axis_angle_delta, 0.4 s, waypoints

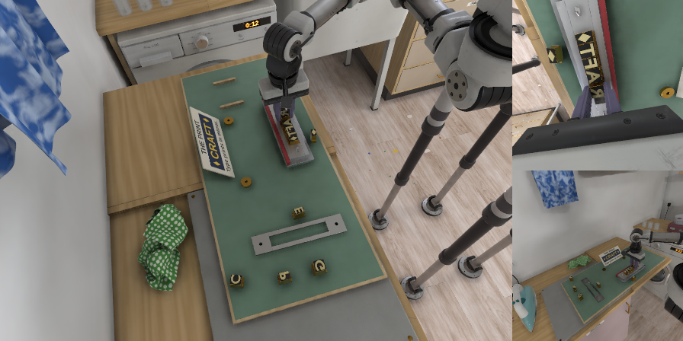R 582 -200 927, 0 0 -100, 100 0 0, 23. Base. Camera 760 387 1624, -7 -53 -84, -96 26 -8

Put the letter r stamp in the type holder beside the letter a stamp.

position: -0.1 0.4 -0.5; gripper: 1.9
